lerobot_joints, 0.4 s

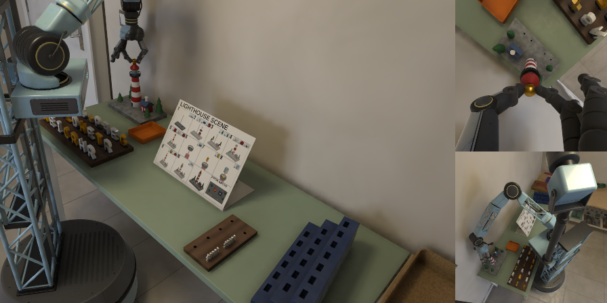R joints -32 47 44 102 -42 48 -65, 362 599 282, 0 0 -100, -95 32 0, 19, tips 0 -25 175, 30 98 175, 0 18 178, -30 95 176. Torso joints 641. Base. Camera 331 -1312 951, 24 81 -54, 97 -24 8
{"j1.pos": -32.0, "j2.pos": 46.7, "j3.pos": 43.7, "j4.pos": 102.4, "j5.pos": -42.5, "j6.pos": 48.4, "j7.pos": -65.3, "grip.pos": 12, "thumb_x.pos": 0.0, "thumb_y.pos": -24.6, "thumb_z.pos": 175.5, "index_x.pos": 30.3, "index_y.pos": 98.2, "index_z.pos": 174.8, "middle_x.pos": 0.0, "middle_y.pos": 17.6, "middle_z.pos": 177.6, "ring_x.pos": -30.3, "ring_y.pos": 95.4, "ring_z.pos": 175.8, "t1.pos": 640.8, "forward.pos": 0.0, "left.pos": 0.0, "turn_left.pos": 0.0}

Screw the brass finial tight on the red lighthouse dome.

{"j1.pos": -39.0, "j2.pos": 43.0, "j3.pos": 33.4, "j4.pos": 102.0, "j5.pos": -32.1, "j6.pos": 44.9, "j7.pos": -27.8, "grip.pos": 3, "thumb_x.pos": 0.0, "thumb_y.pos": -16.0, "thumb_z.pos": 172.7, "index_x.pos": 30.3, "index_y.pos": 94.2, "index_z.pos": 176.2, "middle_x.pos": 0.0, "middle_y.pos": 6.3, "middle_z.pos": 173.4, "ring_x.pos": -30.3, "ring_y.pos": 94.9, "ring_z.pos": 176.1, "t1.pos": 640.9, "forward.pos": 0.0, "left.pos": 0.1, "turn_left.pos": 0.0}
